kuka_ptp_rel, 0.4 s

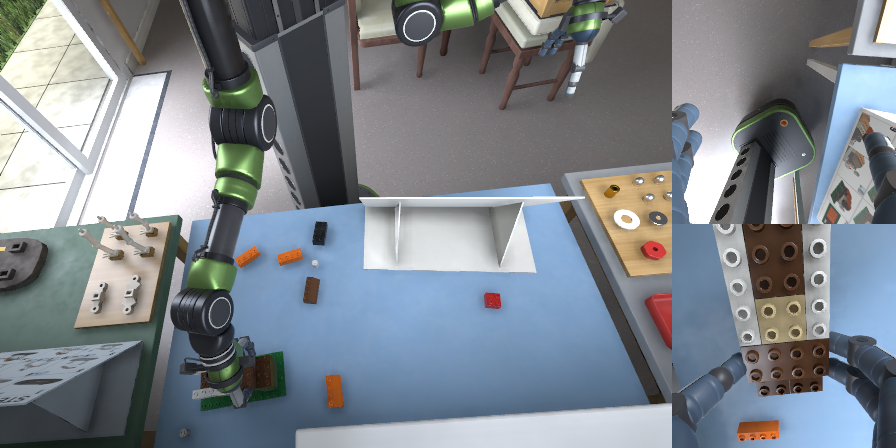R joints 47 -1 82 17 -45 153, 384 -518 83, -2 1 -100, -88 48 2, 57, tips 0 -35 144, 12 39 147, -12 39 146. L joints 54 -7 120 42 -107 105, 328 441 272, 0 0 -100, 82 -58 0, 126, tips 0 75 145, 12 -74 147, -12 -74 147. Torso joints 774. Base. Camera 634 -374 863, -46 24 -86, 60 79 -10

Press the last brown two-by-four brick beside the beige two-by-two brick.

R: PTP_REL {A1 -0.01, A2 0.09, A3 -0.15, A4 0.00, A5 0.04, A6 -0.01}
R: GRIP(65.4)
R: SET_thumb({thumb_x 0.0, thumb_y -33.1, thumb_z 7.3})
R: SET_index({index_x 0.0, index_y 29.2, index_z 5.0})
R: SET_middle({middle_x 0.0, middle_y 29.2, middle_z 5.0})
L: PTP_REL {A1 -0.05, A2 0.00, A3 -0.03, A4 -0.03, A5 0.04, A6 0.01}
